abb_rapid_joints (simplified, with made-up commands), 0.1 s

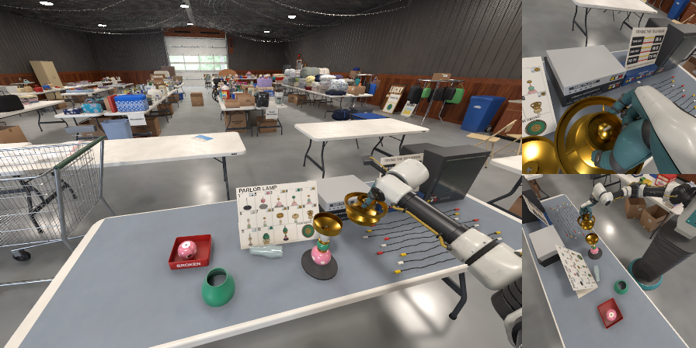R joints 9 75 91 49 -66 72, 475 -641 1098, 30 16 -94, 49 -87 1, 37, tips 15 12 124, 15 83 126, 6 45 63, -10 42 56, -22 41 51. Torso joints 399. Base. Camera 80 -44 1530, 81 -35 -47, -40 -92 0
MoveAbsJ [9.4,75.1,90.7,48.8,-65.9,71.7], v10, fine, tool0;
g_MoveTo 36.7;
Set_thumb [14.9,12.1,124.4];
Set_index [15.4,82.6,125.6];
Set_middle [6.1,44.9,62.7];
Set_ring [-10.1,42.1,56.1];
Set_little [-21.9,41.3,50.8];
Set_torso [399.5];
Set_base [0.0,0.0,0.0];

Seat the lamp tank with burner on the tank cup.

MoveAbsJ [22.2,62.5,95.2,37.8,-81.1,68.5], v600, fine, tool0;
g_MoveTo 21.4;
Set_thumb [16.6,34.5,121.0];
Set_index [17.2,60.4,122.5];
Set_middle [6.1,45.0,62.7];
Set_ring [-10.2,42.3,55.9];
Set_little [-21.3,40.9,51.0];
